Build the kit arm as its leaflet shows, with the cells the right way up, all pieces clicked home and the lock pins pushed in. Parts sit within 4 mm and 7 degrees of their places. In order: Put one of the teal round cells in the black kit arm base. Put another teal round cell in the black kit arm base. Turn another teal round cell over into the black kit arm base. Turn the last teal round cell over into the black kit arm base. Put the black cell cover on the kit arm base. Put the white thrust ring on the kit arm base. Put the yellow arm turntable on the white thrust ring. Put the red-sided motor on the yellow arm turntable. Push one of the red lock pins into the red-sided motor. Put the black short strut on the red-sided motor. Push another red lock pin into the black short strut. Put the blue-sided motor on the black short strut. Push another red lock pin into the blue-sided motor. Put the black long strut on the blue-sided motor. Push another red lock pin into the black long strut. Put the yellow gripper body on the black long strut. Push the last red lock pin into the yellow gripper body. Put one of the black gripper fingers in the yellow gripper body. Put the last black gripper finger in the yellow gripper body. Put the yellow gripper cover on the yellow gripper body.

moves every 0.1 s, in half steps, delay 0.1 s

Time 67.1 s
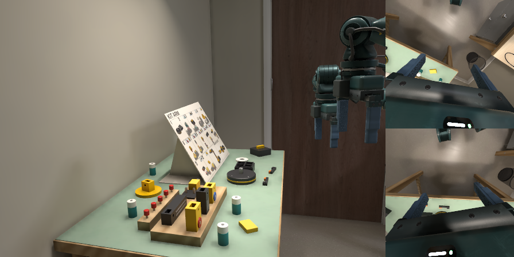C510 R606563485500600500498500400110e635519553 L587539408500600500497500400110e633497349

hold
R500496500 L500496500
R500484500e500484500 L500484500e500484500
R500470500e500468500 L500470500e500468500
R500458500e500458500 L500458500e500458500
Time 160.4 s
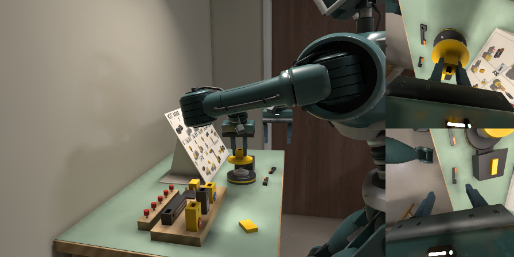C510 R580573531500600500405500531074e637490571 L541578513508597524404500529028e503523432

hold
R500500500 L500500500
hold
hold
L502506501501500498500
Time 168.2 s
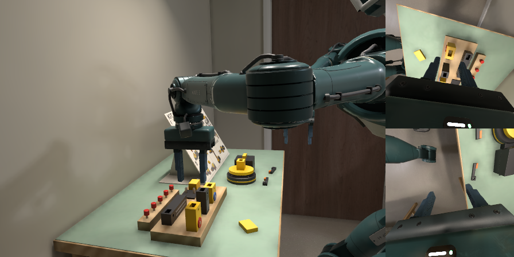C510 R598573524500600500405500531074e655490565 L497565419500600501405500531046e529510351

L499526502500500500506
L499550502
L499554502
L499546502
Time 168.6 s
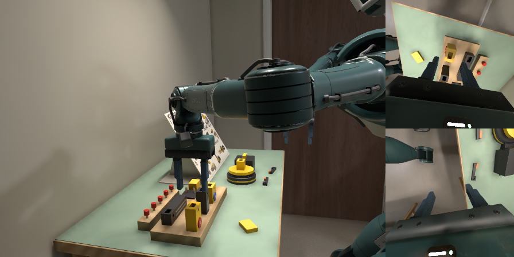C510 R598573524500600500405500531074e655490565 L496572420500600501405500530052e529511351

L500532500499500502500
L500518500
L500508500
hold
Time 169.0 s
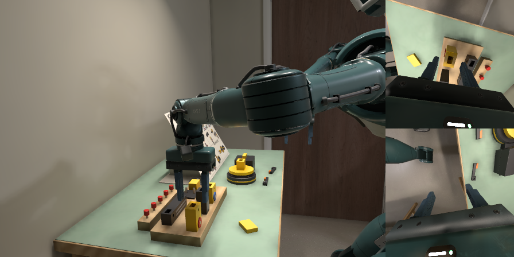C510 R598573524500600500405500531074e655490565 L496578420500600500405500530052e528513352

hold
hold
L500512500
L500524500
L500532500
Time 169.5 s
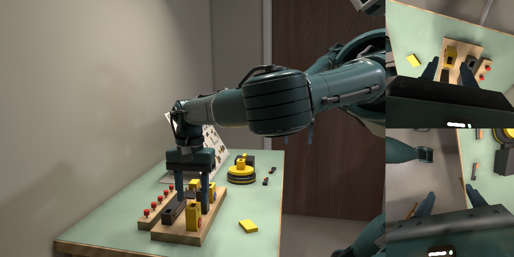C510 R598573524500600500405500531074e655490565 L496579420500600501405500530052e528513352

L500532500
L500524500
L500516500
L500508500
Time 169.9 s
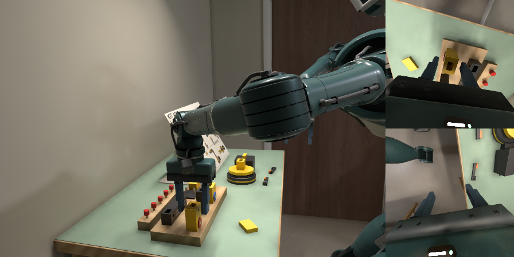C510 R598573524500600500405500531074e655490565 L496585420500600500405500530052e528515353

hold
hold
L500500500500500500460
L500500500500500500460
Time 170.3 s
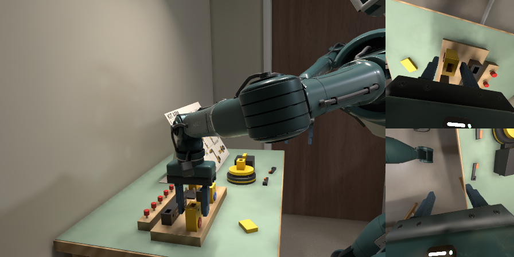C510 R598573524500600500405500531074e655490565 L496586420500600500405500530051e528515353

L500500500500500500460
L500500500500500500462
hold
hold
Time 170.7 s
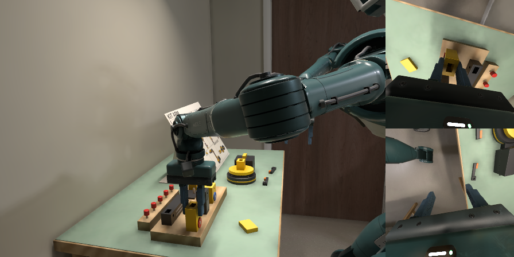C510 R598573524500600500405500531074e655490565 L496586420500600500405500530028e528515353

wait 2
L500490500
L500478500
L500464500
L501452503
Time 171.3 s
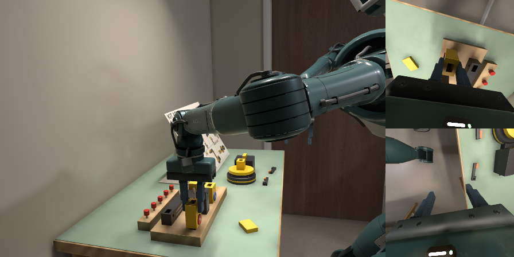C510 R598573524500600500405500531074e655490565 L496583420500600500405500530028e528514353

L504442509
L509436521
L518430539
L525424554e477482535
